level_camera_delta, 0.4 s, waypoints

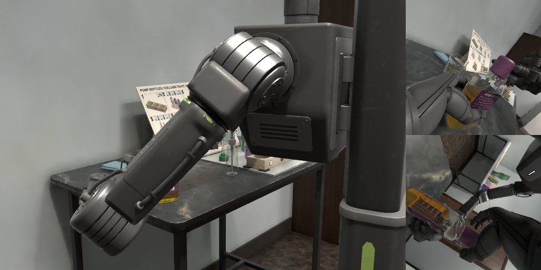R -98 247 1060, -95 26 -15, 16 0 -99, 50, tips 12 8 104, 20 71 105, 5 71 105, -9 34 55, -18 33 50. L -103 334 1059, 89 22 39, 39 4 -92, 38, tips 14 -16 104, 18 -66 105, 4 -65 105, -11 -65 102, -23 -63 92. Base. Camera 397, 0 20 98, 100 1 0

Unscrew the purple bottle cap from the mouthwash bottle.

R499500502497500500465t500515500i500484500m500484500r500500500l500500500 L500501499499499500485t499475492i499516497m500509498r501504499l501500500 B500500500
